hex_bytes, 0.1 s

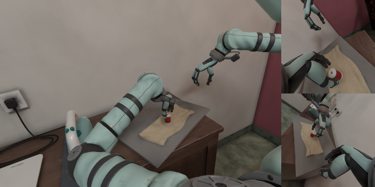R 245 304 635, 0 100 0, -98 0 17, 30, tips 12 18 105, 17 61 105, 3 60 105. L 64 375 533, 0 100 0, -53 0 -85, 43, tips 13 -11 105, 18 -67 106, 3 -67 106. Camera 1240, -6 44 89, 99 14 0

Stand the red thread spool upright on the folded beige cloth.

8077AA7A7800800800A078008008008008008008008008007FB827716800800800777800800800800800800800800800
